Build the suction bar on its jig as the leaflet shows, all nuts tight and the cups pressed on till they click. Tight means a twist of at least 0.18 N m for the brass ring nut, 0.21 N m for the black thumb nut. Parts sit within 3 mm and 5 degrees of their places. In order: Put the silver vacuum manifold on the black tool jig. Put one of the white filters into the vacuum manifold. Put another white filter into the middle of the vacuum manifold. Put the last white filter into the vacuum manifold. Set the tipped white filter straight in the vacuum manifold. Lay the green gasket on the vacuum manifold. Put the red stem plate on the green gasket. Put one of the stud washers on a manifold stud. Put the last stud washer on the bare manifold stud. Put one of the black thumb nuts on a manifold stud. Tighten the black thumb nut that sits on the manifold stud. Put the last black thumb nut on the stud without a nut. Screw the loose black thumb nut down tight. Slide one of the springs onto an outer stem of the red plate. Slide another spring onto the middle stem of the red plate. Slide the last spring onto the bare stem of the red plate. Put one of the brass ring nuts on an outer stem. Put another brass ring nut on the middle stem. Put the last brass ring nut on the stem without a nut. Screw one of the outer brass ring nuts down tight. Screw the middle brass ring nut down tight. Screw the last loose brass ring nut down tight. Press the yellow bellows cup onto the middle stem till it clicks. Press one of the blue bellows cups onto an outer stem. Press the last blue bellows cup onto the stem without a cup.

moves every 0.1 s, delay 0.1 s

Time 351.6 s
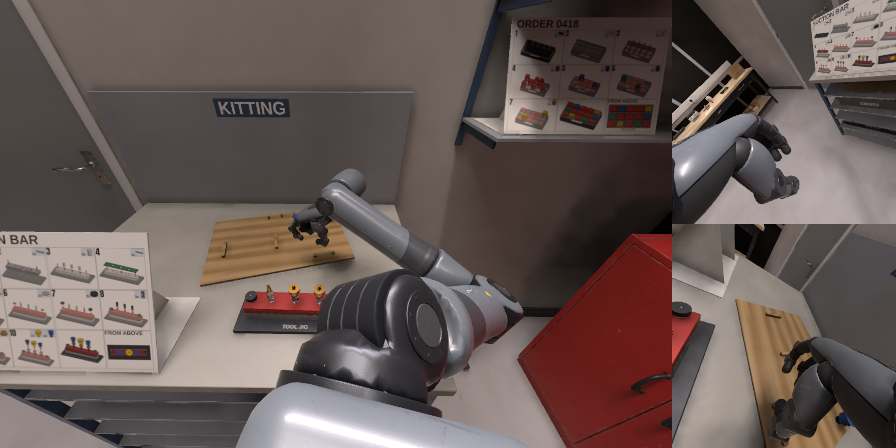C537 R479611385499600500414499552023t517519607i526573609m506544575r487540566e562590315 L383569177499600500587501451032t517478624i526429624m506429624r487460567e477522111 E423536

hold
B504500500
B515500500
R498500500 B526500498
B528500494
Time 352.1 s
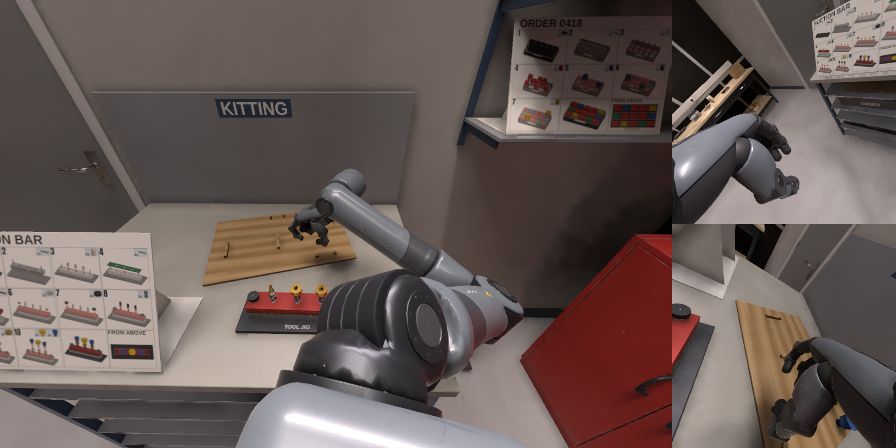C537 R479610385499600500414499551023t517519607i526573609m506544575r487540566e560591315 L383568177499600500587501451032t517478624i526429624m506429624r487460567e475522112 E423536

B518499491
hold
hold
hold
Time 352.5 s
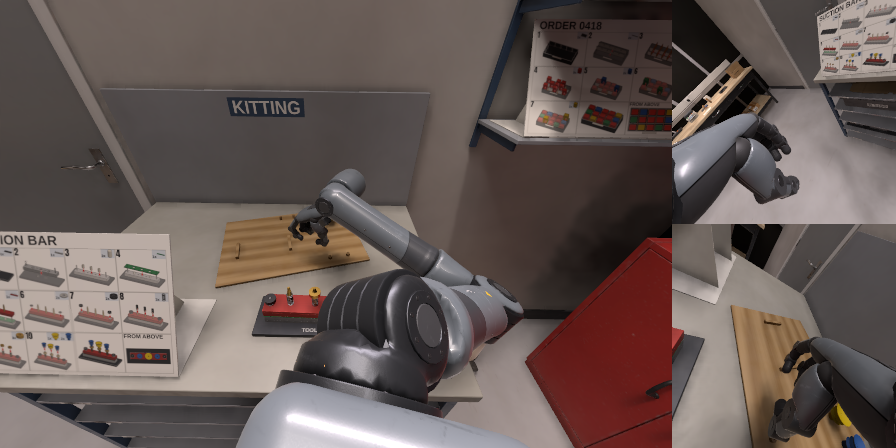C537 R480611385500600500414500551023t517519607i526573609m506544575r487540566e565590314 L383570177500600500587500451032t517478624i526429624m506429624r487460567e479522111 E423536

hold
hold
hold
hold
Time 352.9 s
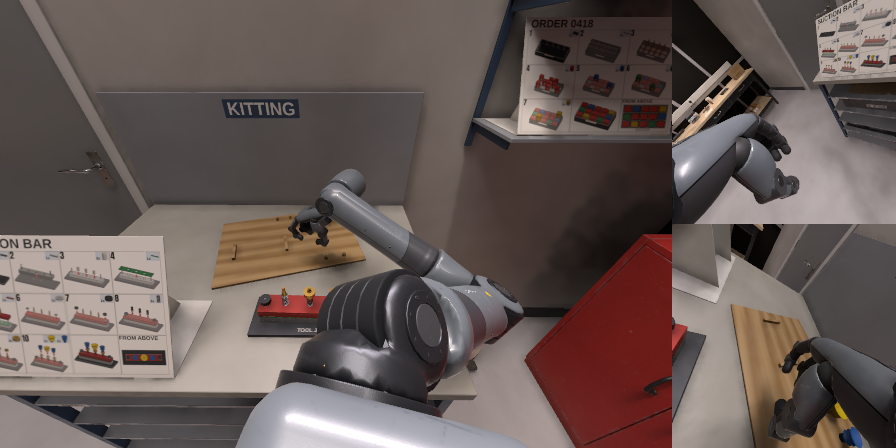C537 R479611385499600500414499551023t517519607i526573609m506544575r487540566e562590315 L383569177499600500587501451032t517478624i526429624m506429624r487460567e477522111 E423536

hold
hold
R499495504500505500500 B500500500
R500490508500511500500
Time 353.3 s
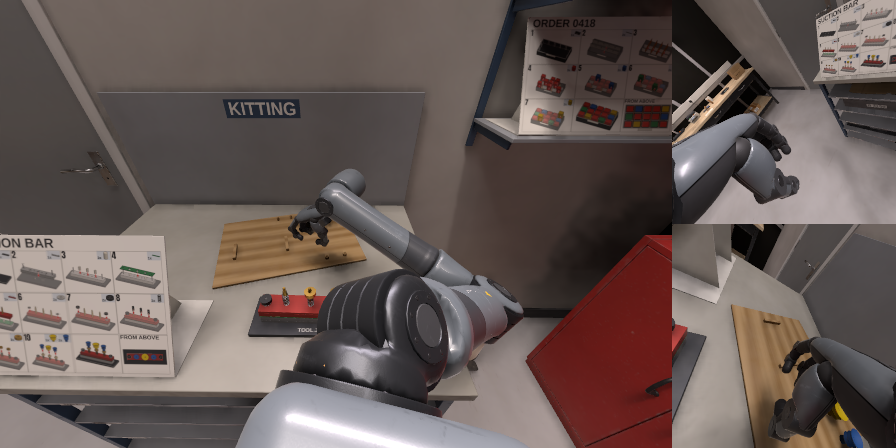C537 R479610385499600500415499552023t517519607i526573609m506544575r487540566e562590315 L383569177499600500587501451032t517478624i526429624m506429624r487460567e476522111 E423536

R501489514500515500500
R503490520500517500500
R503492524500518500500
R503494527500519500500
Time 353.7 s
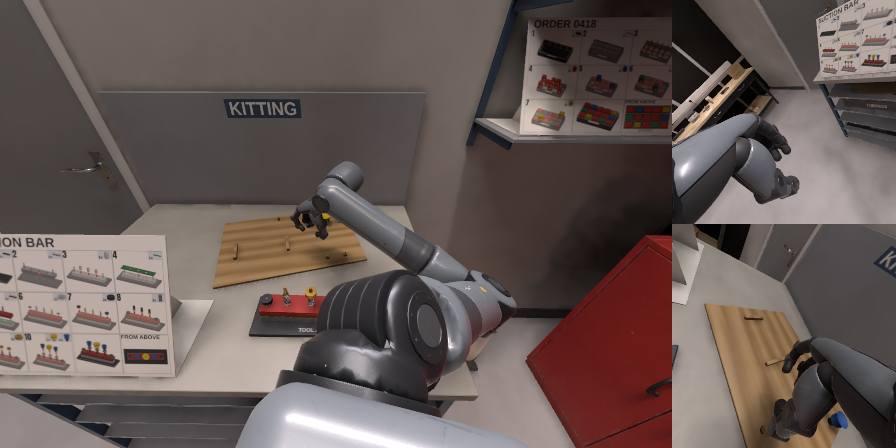C537 R480606391499600500427499568023t517519607i526573609m506544575r487540566e560590318 L383569177499600500587501451032t517478624i526429624m506429624r487460567e477522112 E423536

R503496530501518500500
R503497532501518500500
R504499533500518500500
R504501534500518500500
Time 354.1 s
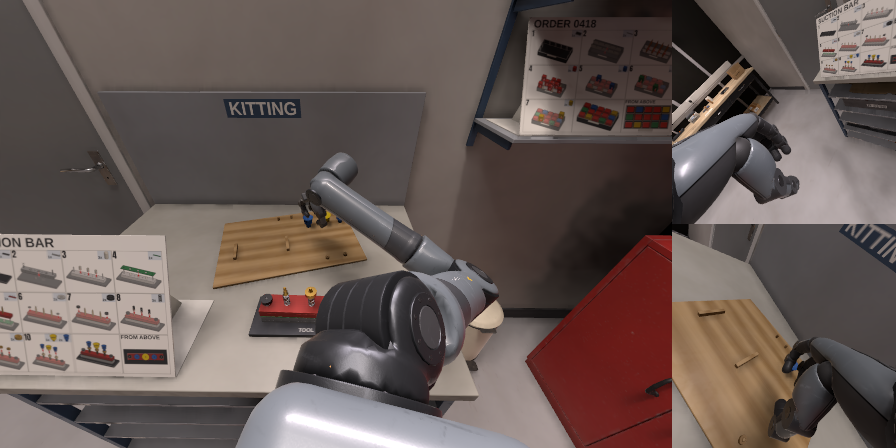C537 R481604404499600500448499585023t517519607i526573609m506544575r487540566e556589325 L383569177499600500587501451032t517478624i526429624m506429624r487460567e477522111 E423536

R504503535501518499500
R504503536501518499500
R504504536501518500500e484493518
R504505536501518500500e483492518
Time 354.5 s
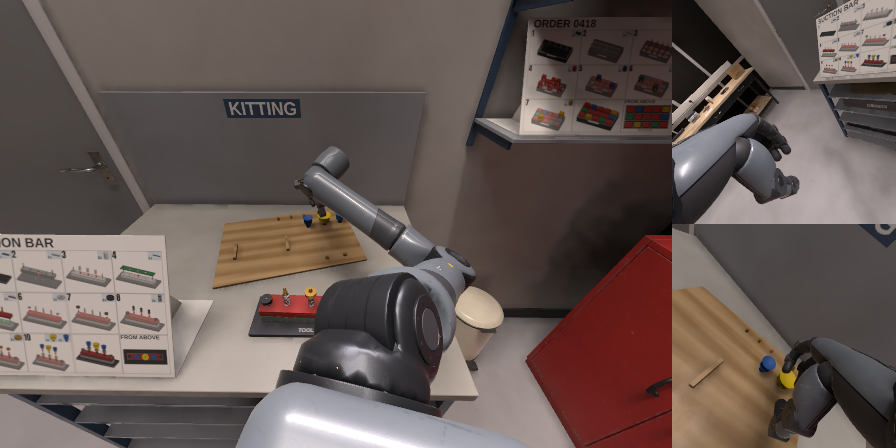C537 R483605419499600500473500596023t517519607i526573609m506544575r487540566e549588333 L383569177499600500587501451032t517478624i526429624m506429624r487460567e477522111 E423536

R504507535501518500500e481493518
R504509534501518500500
R504511534500518500500
R503512533500518500500
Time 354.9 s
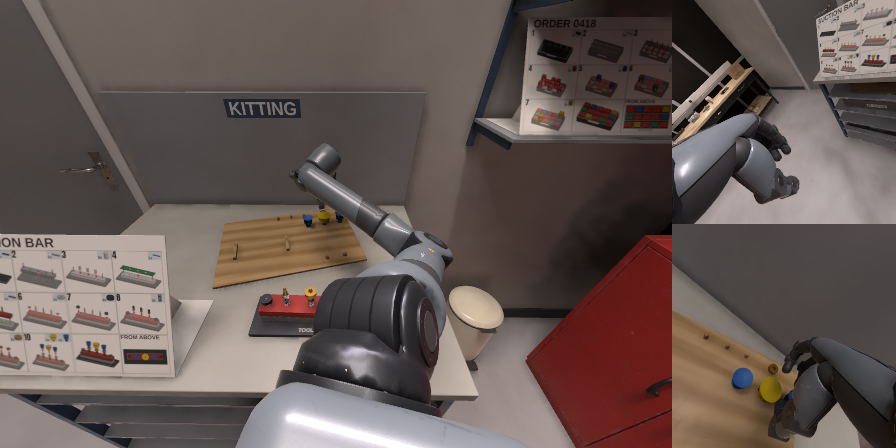C537 R485608434499600500501500600023t517519607i526573609m506544575r487540566e540585341 L383569177499600500587501451032t517478624i526429624m506429624r487460567e477522111 E423536

R503514531501518499500
R503516528501518499500
R503518525501518500500
R502520522501518500500
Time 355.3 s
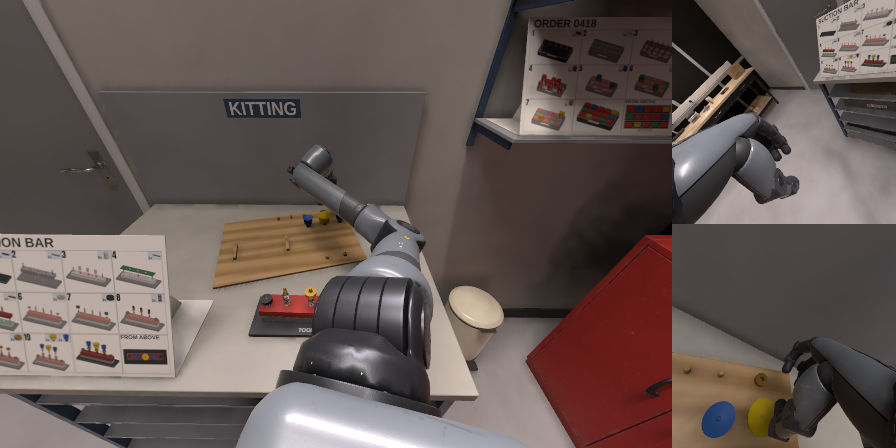C537 R486614448499600499528501596023t517519607i526573609m506544575r487540566e528582348 L383569177499600500587501451032t517478624i526429624m506429624r487460567e477522111 E423536

R501521516501516500500
R501519511501513500500
R501513505500507500500
hold
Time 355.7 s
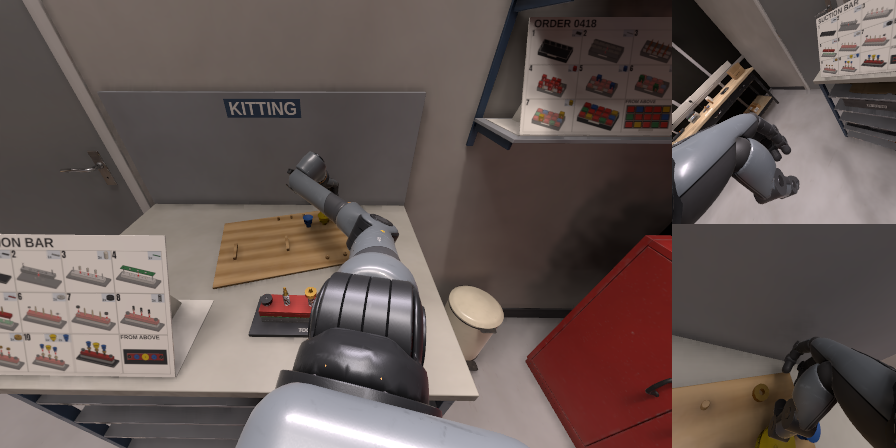C537 R487623455499600500551501586023t517519607i526573609m506544575r487540566e515581352 L383569177499600500587501451032t517478624i526429624m506429624r487460567e477522111 E423536

hold
R500500499501500499500
hold
R499500500500500500500
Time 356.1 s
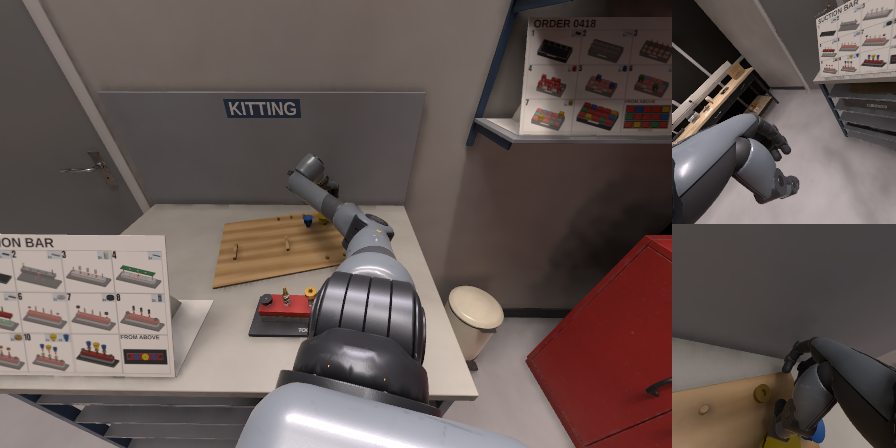C537 R487623456499600500552500586023t517519607i526573609m506544575r487540566e514581352 L383569177499600500587501451032t517478624i526429624m506429624r487460567e477522111 E423536

hold
hold
R498507501
R496515502
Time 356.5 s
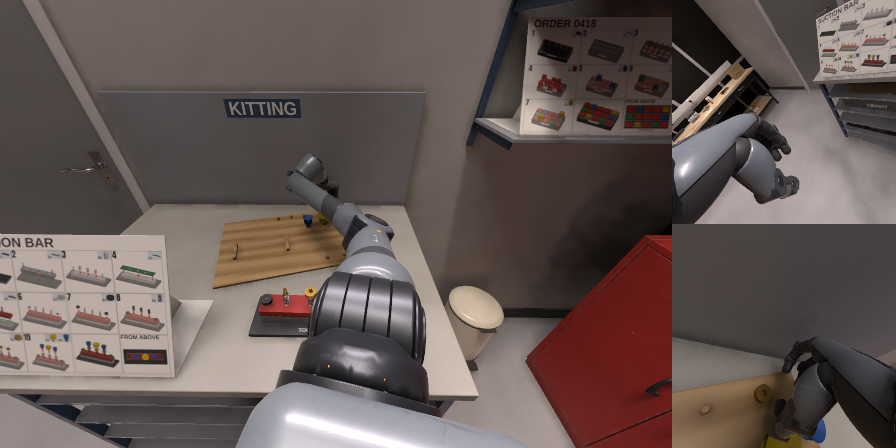C537 R487623456499600500552500586023t517519607i526573609m506544575r487540566e514581352 L383569177499600500587501451032t517478624i526429624m506429624r487460567e477522111 E423536

R496519502
R495517502
R497515501
R499512500
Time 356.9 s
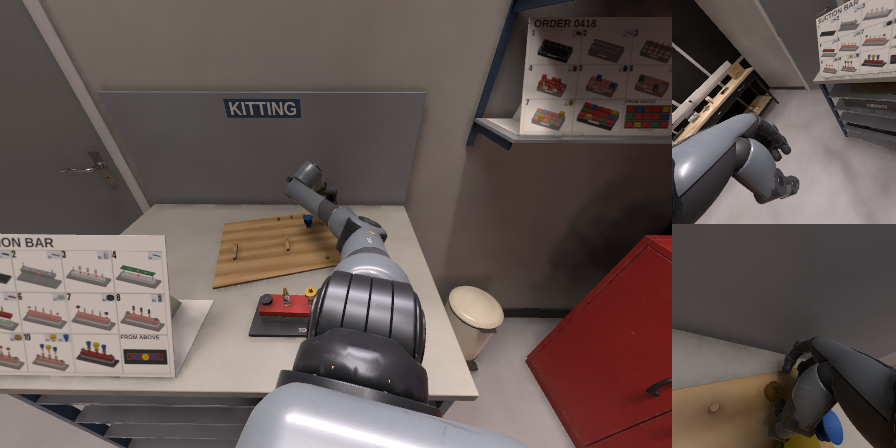C537 R485631456499600500552500586023t517519607i526573609m506544575r487540566e511583351 L383569177499600500587501451032t517478624i526429624m506429624r487460567e477522111 E423536

R501511499
R500510500
R500507500
hold
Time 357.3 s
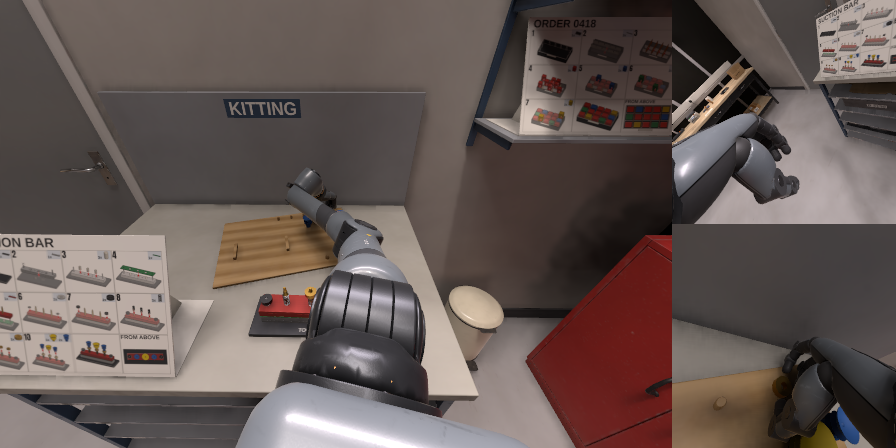C537 R485636456499600500552500586023t517519607i526573609m506544575r487540566e509584351 L383569177499600500587501451032t517478624i526429624m506429624r487460567e477522111 E423536

hold
Rt501502500i500498500
Rt500504500i499495500
hold
Rt500504500i500496500
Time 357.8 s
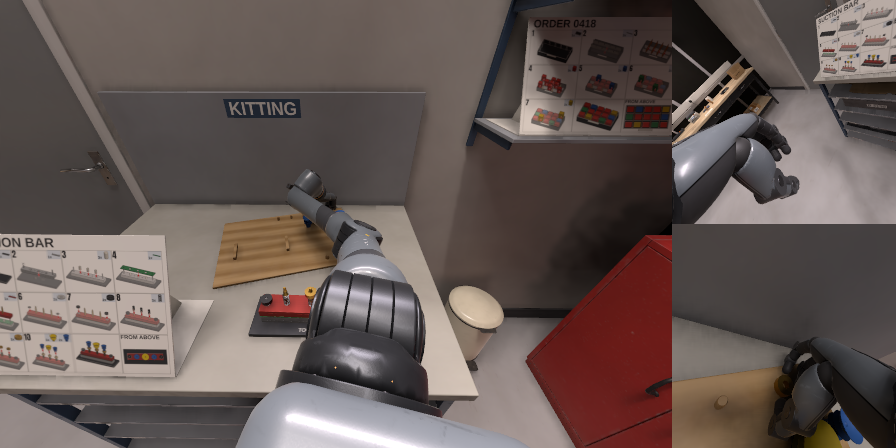C537 R485636456499600500552500586020t517521607i526571609m506544575r487540566e509585351 L383569177499600500587501451032t517478624i526429624m506429624r487460567e477522111 E423536

Ri499496500
Ri499496500
Rt500502500i500496500
Rt500503500i500495500
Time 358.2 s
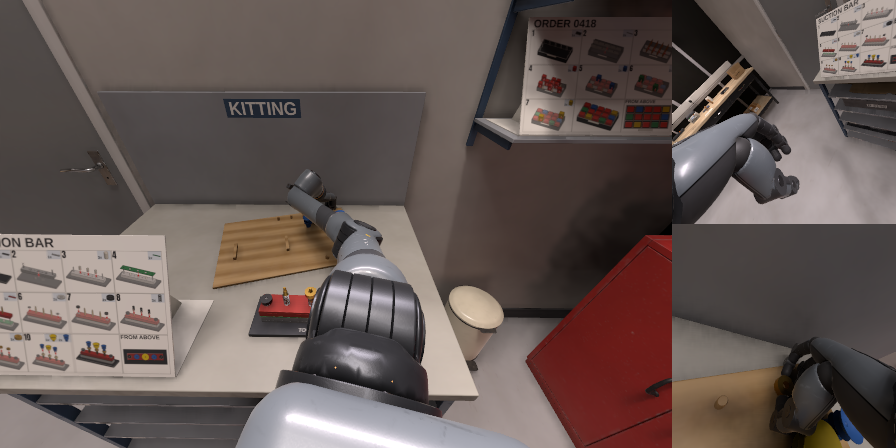C537 R485636456499600500552500586014t517525607i526566609m506544575r487540566e509585351 L383569177499600500587501451032t517478624i526429624m506429624r487460567e477522111 E423536

Rt500502500i500501500
Rt500501500i500499499m500500499
Rt501503499i500497498m500500497r500500497
Ri500495498
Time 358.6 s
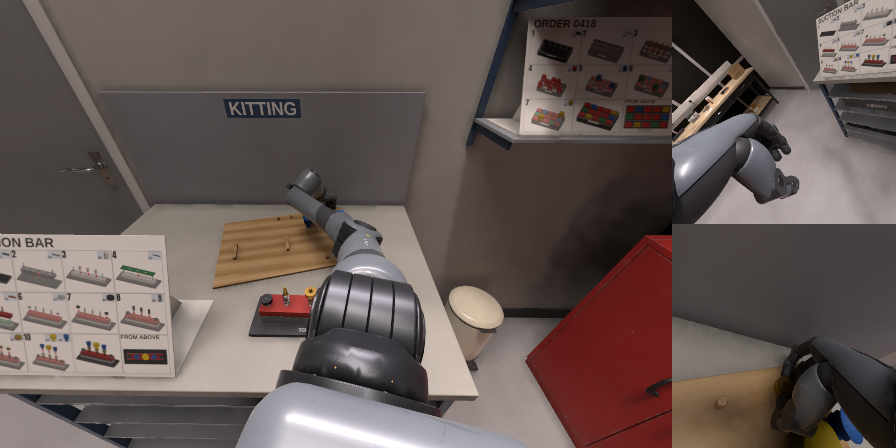C537 R485636456499600500552500586012t517526607i526565609m506544575r487540566e509585351 L383569177499600500587501451032t517478624i526429624m506429624r487460567e477522111 E423536

Rt500504499i499495499m500500497r500500497
Rm500500497r500500497
Rm500500497r500500497
Ri500495498m500500497r500500497
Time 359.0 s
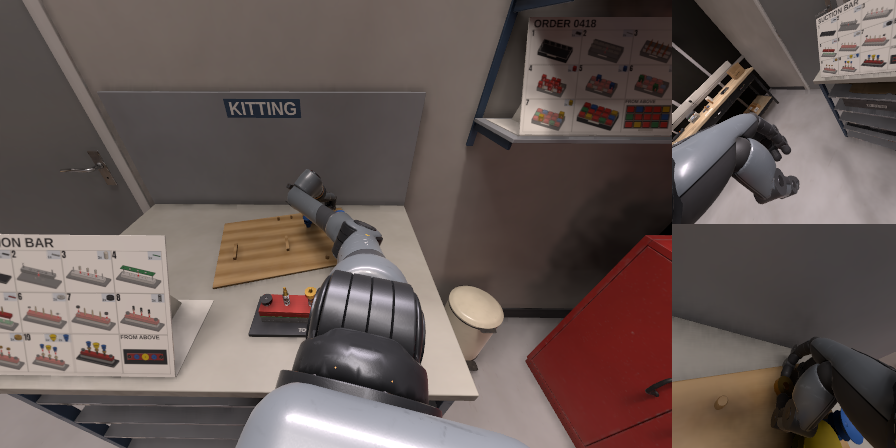C537 R485636456499600500552500586010t517527607i525564609m506544571r487540563e509585351 L383569177499600500587501451032t517478624i526429624m506429624r487460567e477522111 E423536

Rm500500497r500500497
hold
R500496500t501503499m500500497r500501498
R500492500
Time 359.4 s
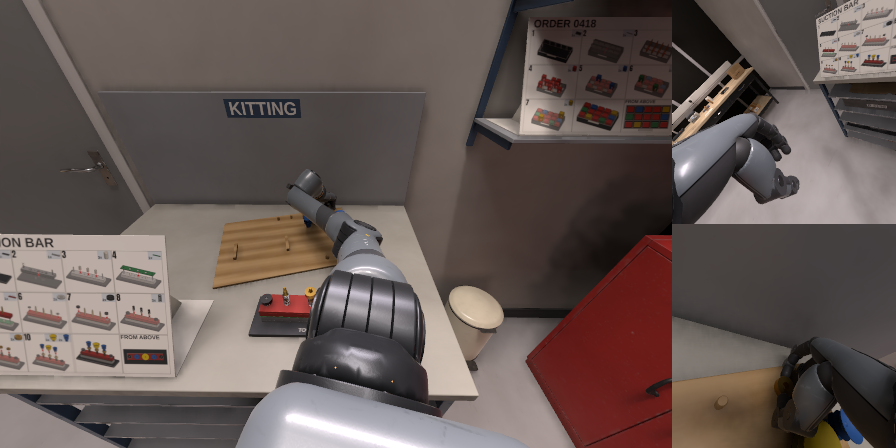C537 R485636456499600500552500586010t517527608i525564609m506544567r487540559e509585351 L383569177499600500587501451032t517478624i526429624m506429624r487460567e477522111 E423536

R500490500m500500497r500501499
R500489500e505494502
R499484500500498500500m500501498r500501499
R499477498500496500500
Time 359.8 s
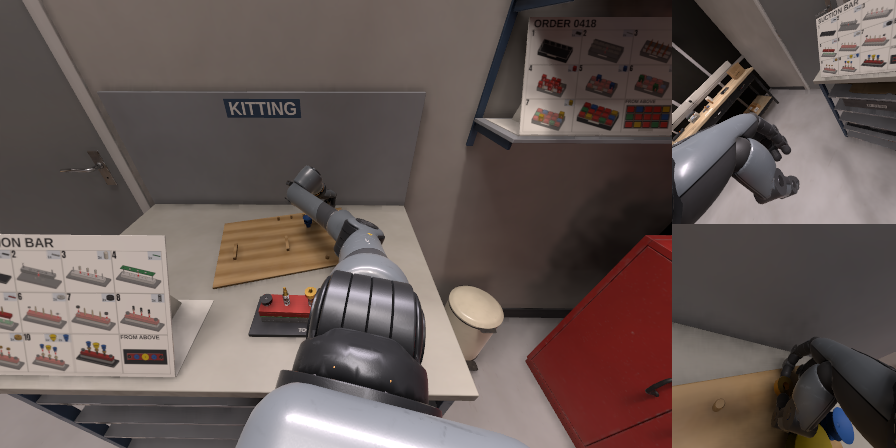C537 R485632456499600501551500586010t517527608i525564609m506544564r487541558e511582352 L383569177499600500587501451032t517478624i526429624m506429624r487460567e477522111 E423536

R497468493500493500500
R493459487500490500500
R488458478499488500500
R484461470499486500500
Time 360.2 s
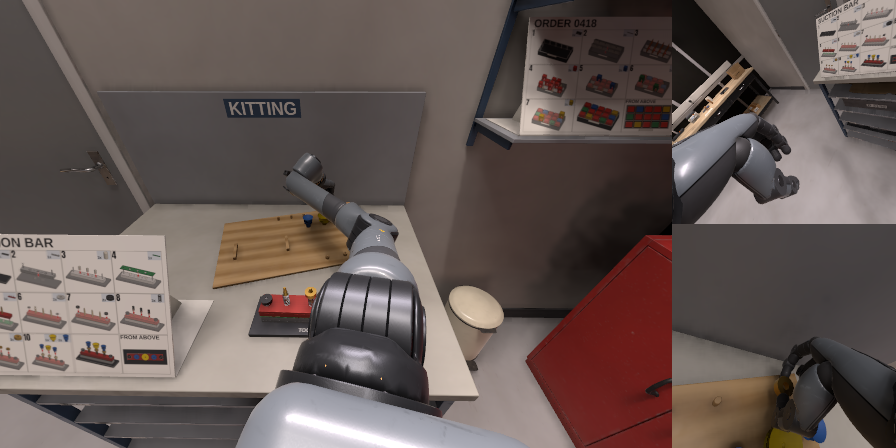C537 R483619453499600501543500590011t517527608i525564609m506545563r487542557e518581351 L383569177499600500587501451032t517478624i526429624m506429624r487460567e477522111 E423536

R480468464499485500500
R478475461499485500500
R476480458499485500500e517505492
R475485456499486500500e515505492
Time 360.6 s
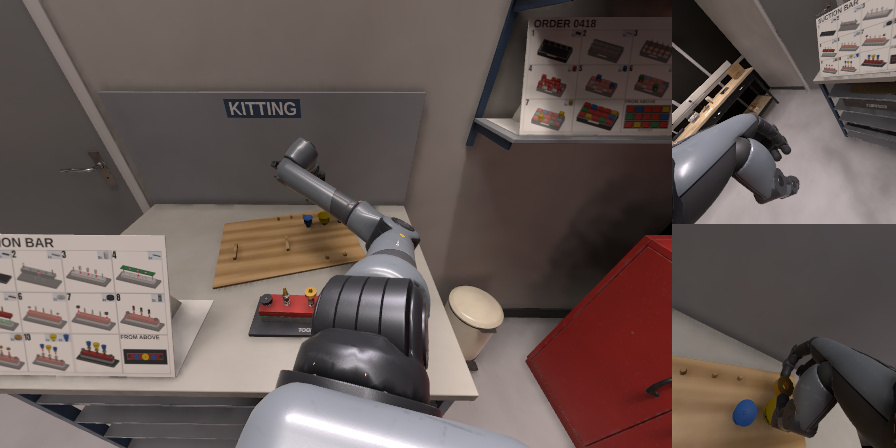C537 R474604437499600501519499598011t517527608i525564609m506545563r487542557e530582347 L383569177499600500587501451032t517478624i526429624m506429624r487460567e477522111 E423536

R474491455499485500500e512507491
R474496455499484500500e510509491
R474502455499484500500e509510491
R475509456499483500500e509510490
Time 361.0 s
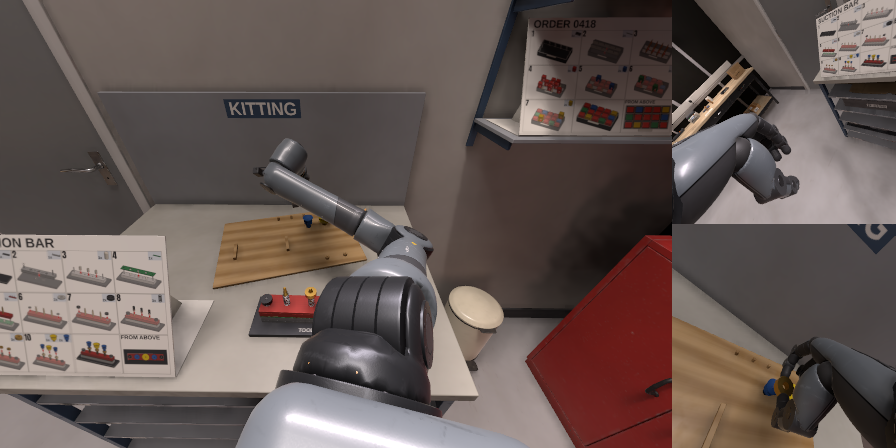C537 R464600420499600501500499600011t517527608i525564609m506545563r487542557e534585344 L383569177499600500587501451032t517478624i526429624m506429624r487460567e477522111 E423536

R478519461499483500500e510511488
R482527469499484501500e510511488
R489528481498487501500
R495523492499491500500
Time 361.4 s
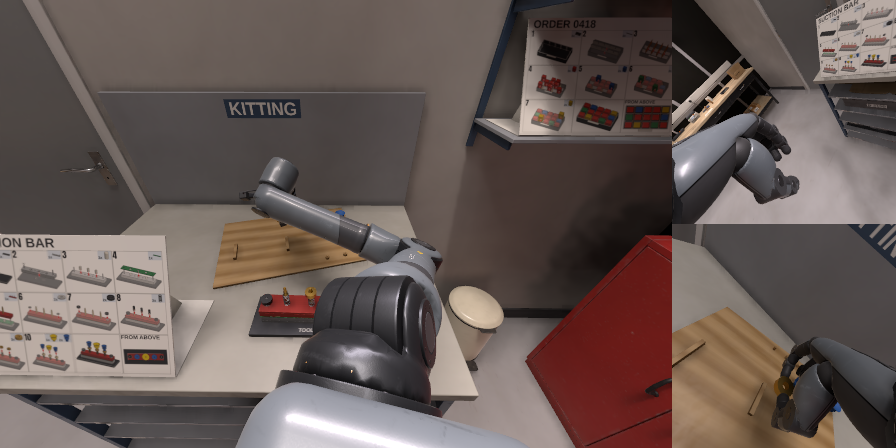C537 R455607403499600501475498597011t517527608i525564609m506545563r487542557e538589340 L383569177499600500587501451032t517478624i526429624m506429624r487460567e477522111 E423536

R499514498
hold
hold
hold
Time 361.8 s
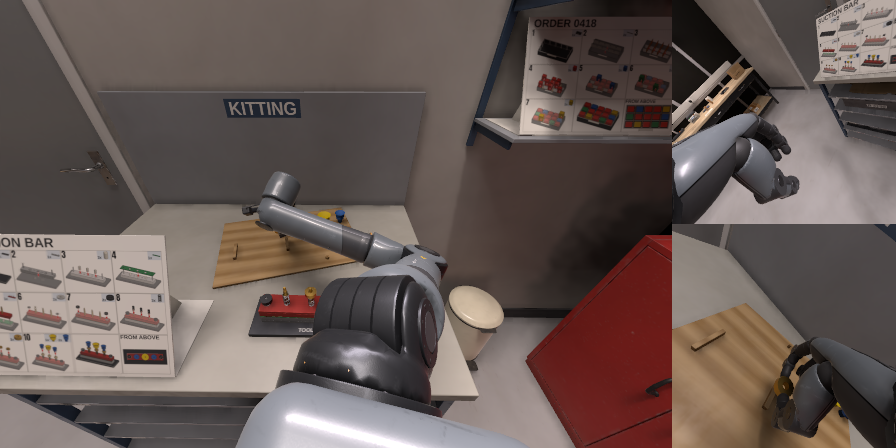C537 R453614401499600501468499595011t517527608i525564609m506545563r487542557e540591337 L383569177499600500587501451032t517478624i526429624m506429624r487460567e477522111 E423536

B496500496
B486500484
B472501466
R506498500t502504498r500501499 L505498500 B459502449
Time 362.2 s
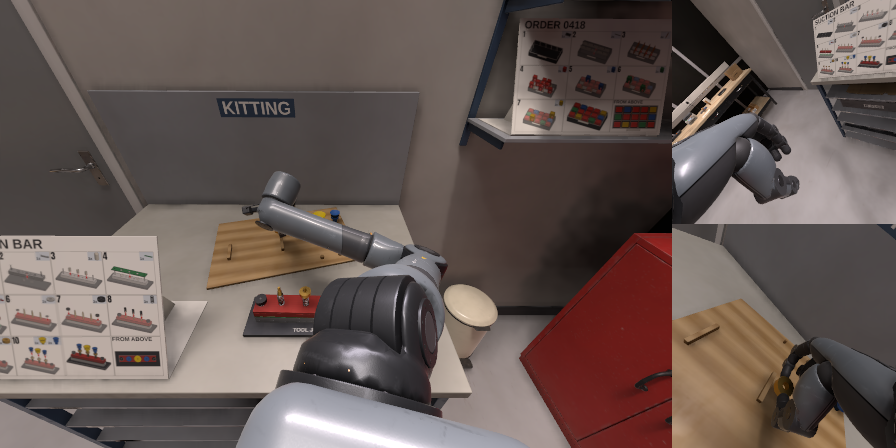C537 R454614401500600500468500595011t517527608i525564609m506545563r487542557e539591338 L383570177500600500587500451032t517478624i526429624m506429624r487460567e479522111 E423536

L506497501 B449503438
R505499500 B445503434
R501499499500500501500 B445503436
B450503442
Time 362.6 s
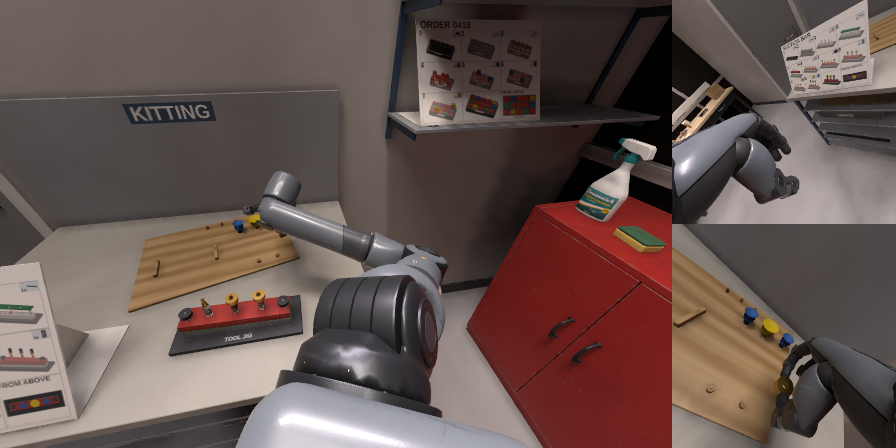C537 R454614401499600500468499595011t518527607i525564609m506545563r486543556e534591338 L383569177499600500587501451032t517478624i526429624m506429624r487460567e476522111 E423536

B459502453
B472501469
R496501500 B486501486
R494501499 L495502499 B497500490
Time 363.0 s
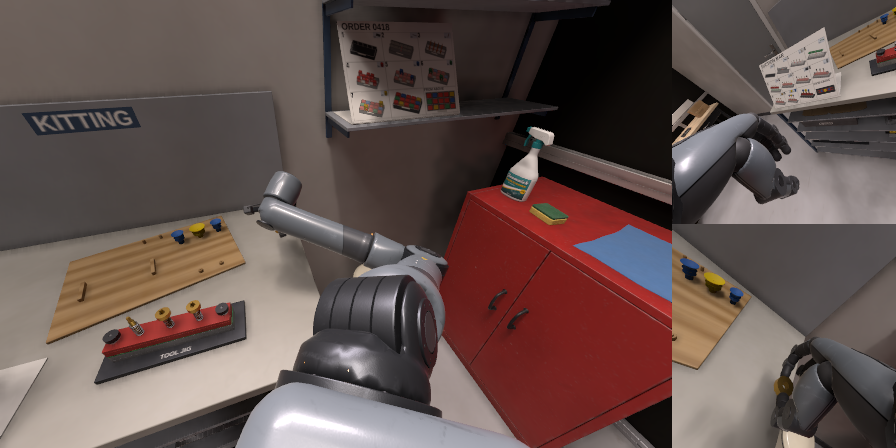C537 R453613401498600500468499595011t518527607i525564609m506545563r486543556e537591337 L382568178499600500587501451032t517478624i526429624m506429624r487460567e475522111 E423536

B501500477
R498500500 B501500457
R503500502 L502499502 B500500445
B500500447
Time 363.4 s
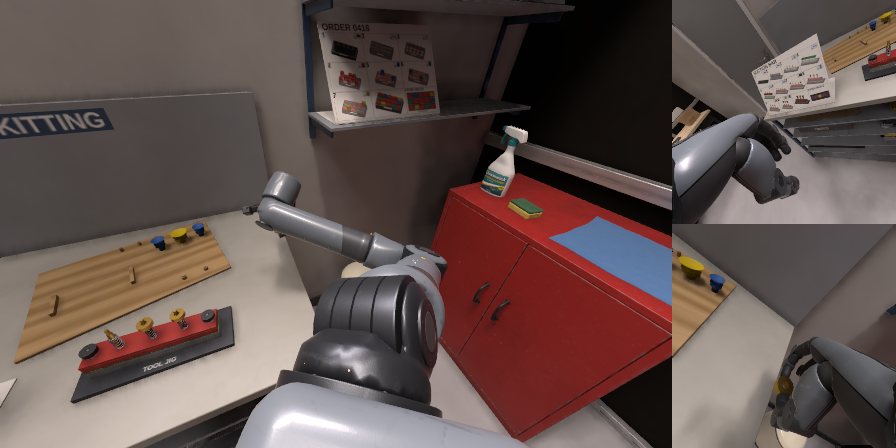C537 R454613401499600501468499595011t518527607i525564609m506545563r486543556e538591338 L383569177500600500587501451032t517478624i526429624m506429624r487460567e480522111 E423536

B500500461
B500500481
hold
R498499498 L500500497
